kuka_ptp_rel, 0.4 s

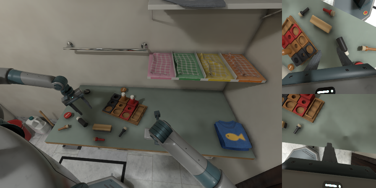R joints 50 49 -58 139 54 -95 52, 487 -190 148, 34 16 -93, 42 -91 0, 0. L joints 96 77 -120 128 81 -54 -66, 444 352 104, 12 -26 -96, -88 42 -22, 67. Torso joints 720. Base. Camera 155 -303 834, 60 37 -71, 51 -86 -3

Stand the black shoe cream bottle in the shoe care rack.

L: PTP_REL {A1 -0.92, A2 4.38, A3 0.61, A4 -4.24, A5 13.95, A6 -1.84, A7 -4.72}
L: GRIP(70.7)
